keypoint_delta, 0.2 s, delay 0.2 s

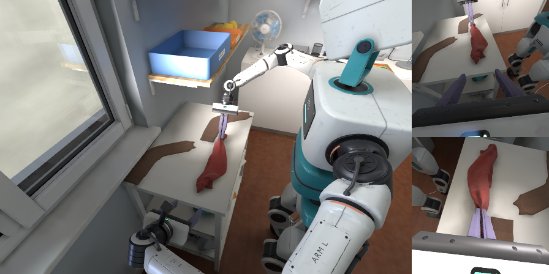R 64 706 806, -16 85 -51, -96 0 30, 4. L -83 656 366, 29 62 73, 93 -1 -36, 84. Base. Camera 1545, -2 66 75, 100 2 0

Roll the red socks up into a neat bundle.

R501520503496499502504499499 L500500500 B500500500
